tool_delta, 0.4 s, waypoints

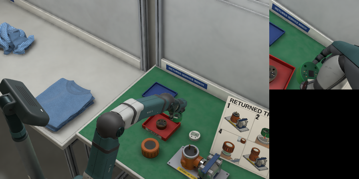R 133 1413 1239, -7 99 9, 75 -1 66, 33, tips 16 13 124, 15 78 126, 6 45 63. Base. Camera 1570, -3 71 71, 100 5 0

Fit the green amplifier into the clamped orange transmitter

R363434460497500529485t500511499i501489499m500500500 B500500500
